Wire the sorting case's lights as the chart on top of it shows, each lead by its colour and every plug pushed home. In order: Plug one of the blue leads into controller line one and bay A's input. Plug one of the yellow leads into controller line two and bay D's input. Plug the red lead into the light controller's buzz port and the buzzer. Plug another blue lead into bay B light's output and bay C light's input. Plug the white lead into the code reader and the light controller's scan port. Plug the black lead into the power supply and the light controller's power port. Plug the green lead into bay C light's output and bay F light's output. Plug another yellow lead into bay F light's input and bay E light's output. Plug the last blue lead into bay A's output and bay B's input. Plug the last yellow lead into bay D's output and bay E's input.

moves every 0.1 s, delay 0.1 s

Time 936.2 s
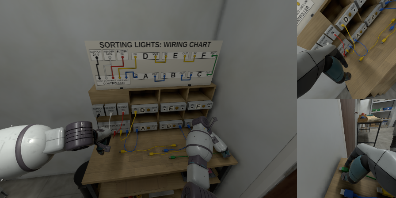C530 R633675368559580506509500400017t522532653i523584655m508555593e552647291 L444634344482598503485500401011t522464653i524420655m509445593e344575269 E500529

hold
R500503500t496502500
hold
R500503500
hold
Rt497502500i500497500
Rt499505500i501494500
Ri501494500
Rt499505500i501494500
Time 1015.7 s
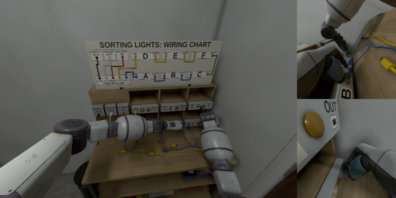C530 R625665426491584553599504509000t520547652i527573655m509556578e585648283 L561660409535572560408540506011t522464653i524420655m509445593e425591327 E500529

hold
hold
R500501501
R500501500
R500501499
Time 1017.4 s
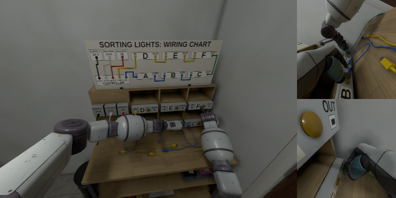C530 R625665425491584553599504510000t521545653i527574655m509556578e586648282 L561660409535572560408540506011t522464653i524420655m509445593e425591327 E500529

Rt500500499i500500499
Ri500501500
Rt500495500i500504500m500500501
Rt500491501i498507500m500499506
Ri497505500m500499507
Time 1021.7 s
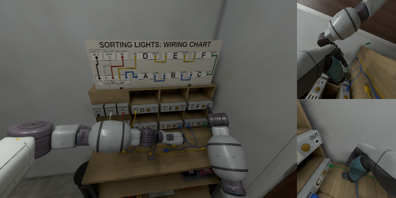C530 R618645396491584553599504510013t521534653i523582655m509554593e586658265 L550645366543572555410540518011t522464653i524420655m509445593e396586318 E500529

R501503490499500499500
R502505485499500498500
R503507480499500498500e506507481
R504508477499500497500
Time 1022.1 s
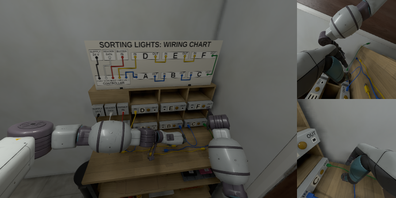C530 R619647391493585552599502510020t521530653i522586655m509554593e587661260 L550645366543572555410540518011t522464653i524420655m509445593e396586318 E500529

R505508475498501497500
R505509474498501497500
R504511473498500497500
R504511473498500497500e506506473
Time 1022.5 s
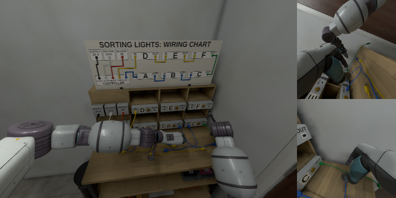C530 R621650382497586551600499509020t521530653i522586655m509554593e588663252 L550645366543572555410540518011t522464653i524420655m509445593e396586318 E500529

R505510473498501497500
R505510473498501497500
R505511473497500497500
R505510473497500497500e506503473
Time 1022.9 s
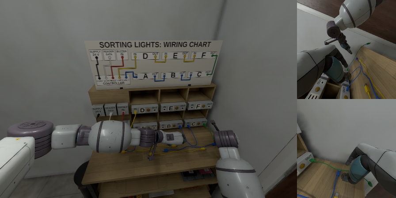C530 R623655369502588548599494508020t521530653i522586655m509554593e590666238 L550645366543572555410540518011t522464653i524420655m509445593e396586318 E500529

R504510474498501497500
R504510475498501497500
R504510475498500497500
R506511475498500497500e506501473
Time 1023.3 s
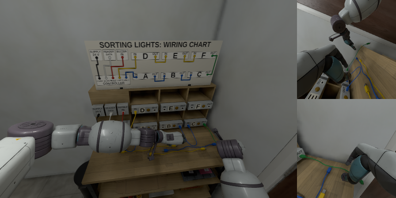C530 R625659357506589545599489508020t521530653i522586655m509554593e591668226 L550645366543572555410540518011t522464653i524420655m509445593e396586319 E500529

R507513476498501497500
R507515478498501497500
R506518481 L500499500
R506521482498500498500e502499475
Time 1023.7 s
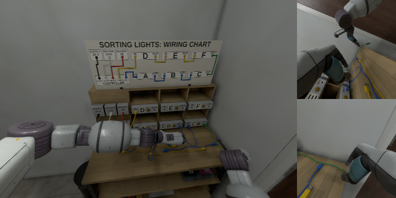C530 R628665347510590543599485508020t521530653i522586655m509554593e592668214 L550645366543572555410540518011t522464653i524420655m509445593e396586318 E500529

R506522482498501497500
R507520483
R507519484499500498500
R507516486499500498500
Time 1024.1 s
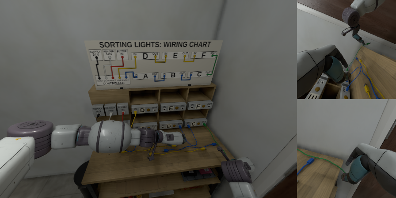C530 R631674340513590541598483507020t521530653i522586655m509554593e592668204 L550645366543572555410540518011t522464653i524420655m509445593e396586318 E500529

R506513488e503497485
R504509492499500499500
R502506494
R501504497
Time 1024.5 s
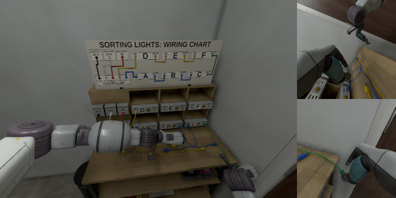C530 R633679335515590540598481508020t521530653i522586655m509554593e593667199 L550645366543572555410540518011t522464653i524420655m509445593e396586318 E500529

hold
R500500500
hold
hold
R500503502499498500500
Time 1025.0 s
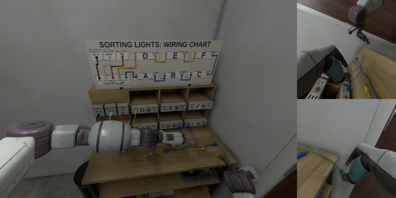C530 R633679335515590540598481508020t521530653i522586655m509554593e593667199 L550645366543572555410540518011t522464653i524420655m509445593e396586318 E500529

R501506504498496500500
R501508504497495500500
R501508504497496501500
R501507504
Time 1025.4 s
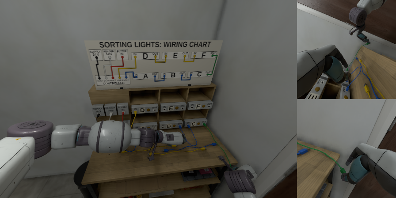C530 R633682336512592537597481514020t521530653i522586655m509554593e595666199 L550645366543572555410540518011t522464653i524420655m509445593e396586318 E500529

R501506504500499500500
R500506503
R500506503
R500506503
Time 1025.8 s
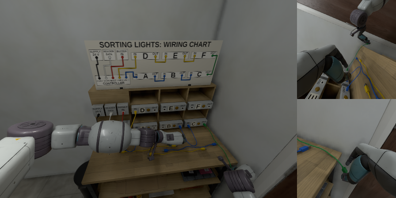C530 R634685338512592537597481515020t521530653i522586655m509554593e595666200 L550645366543572555410540518011t522464653i524420655m509445593e396586318 E500529

R500506502
R500504501
R500502500
hold
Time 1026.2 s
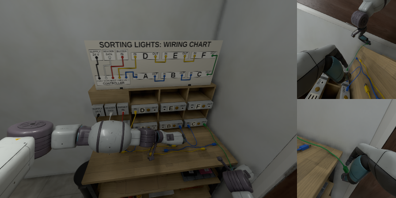C530 R634687338512592537597481515020t521530653i522586655m509554593e595666200 L550645366543572555410540518011t522464653i524420655m509445593e396586318 E500529

hold
Rt500504500i501496500
Rt500506500i501494500
hold
Rt500505500i500495500
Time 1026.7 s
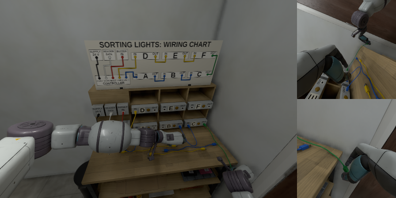C530 R634687338512592537597481515012t521535653i523581655m509554593e595666200 L550645366543572555410540518011t522464653i524420655m509445593e396586318 E500529

Rt500504500i500495500
Rt500504500i501495500
Rt500504500i501494500
Rt500504500i501495500
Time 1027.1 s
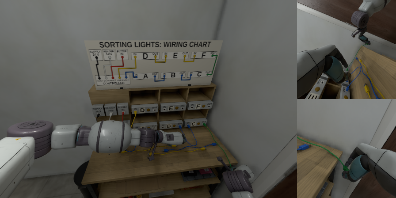C530 R634687338512592537597481515005t522539653i524575655m509554593e595666200 L550645366543572555410540518011t522464653i524420655m509445593e396586318 E500529

Rt500504500i501494500
Rt500504498i500495498m500500499
Rt501509497i501491496m500500496
Rt501514495i502487495
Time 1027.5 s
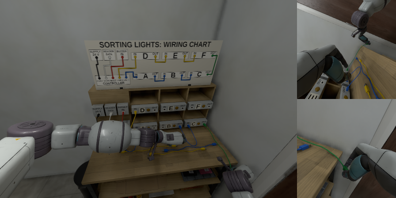C530 R634687338512592537597481515002t521540653i524573655m509554592e595666200 L550645366543572555410540518011t522464653i524420655m509445593e396586318 E500529

Rm500500496
Rm500500496
Rm500500496
Rt502512497m500500496
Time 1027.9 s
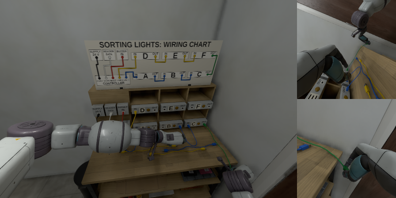C530 R634687338512592537597481515001t521542652i524573655m509554586e595666200 L550645366543572555410540518011t522464653i524420655m509445593e396586318 E500529

hold
Rm500500496
hold
Rt503513496m500500496
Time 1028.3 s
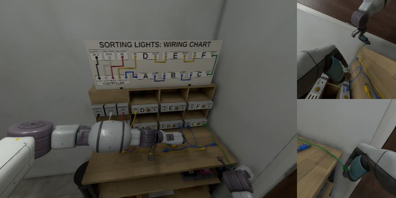C530 R634687338512592537597481515001t521541653i524572655m509554582e595666200 L550645366543572555410540518011t522464653i524420655m509445593e396586318 E500529

R500499500
R500498500m500501498
R499496500499501500500
R498495500499502500500e502500505
